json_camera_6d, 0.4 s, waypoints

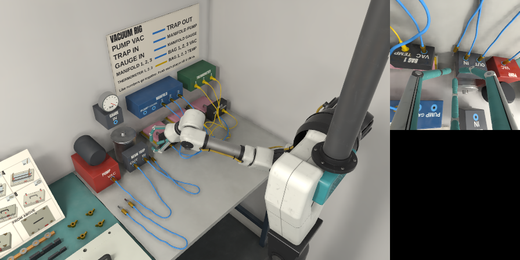R -174 58 1468, -58 31 76, -78 7 -62, 25, tips 0 -19 200, 16 9 200, -16 9 200. Base. Camera 1101, 0 -77 -64
{"arm": {"position": [-0.174, 0.058, 1.468], "rotation": [0.247, 0.949, -0.195, -0.778, 0.075, -0.623], "gripper": 0.025, "thumb": [0.000, -0.019, 0.200], "index": [0.016, 0.009, 0.200], "middle": [-0.016, 0.009, 0.200]}, "base": [0.000, 0.000, 0.000]}

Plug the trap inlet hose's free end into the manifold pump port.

{"arm": {"position": [-0.180, 0.111, 1.499], "rotation": [0.274, 0.946, -0.172, -0.746, 0.097, -0.659], "gripper": 0.025, "thumb": [0.000, -0.018, 0.200], "index": [0.017, 0.009, 0.200], "middle": [-0.017, 0.009, 0.200]}, "base": [0.000, 0.000, -0.001]}
